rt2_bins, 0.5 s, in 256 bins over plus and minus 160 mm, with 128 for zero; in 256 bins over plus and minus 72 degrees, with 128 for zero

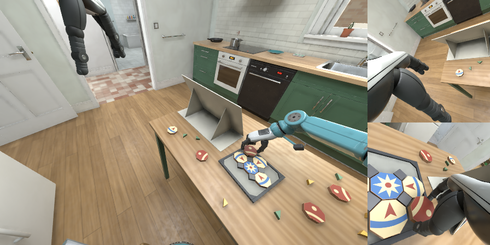R 572 -239 40, 0 0 -100, 11 99 0, 36, tips 15 11 124, 16 80 125, 6 45 63. L 401 236 469, 0 0 -100, -100 0 0, 96, tips 15 12 123, 21 -106 124, 4 -106 125. Base. Camera 154 16 541, 73 14 -67, 19 -98 0

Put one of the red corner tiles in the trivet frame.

0 127 128 119 128 128 128 200 128 128 128 128 128 128 128 128 128 128 128 128 128 128 128 0 128 128 128 128 128 128 128 128 128 128 128 128
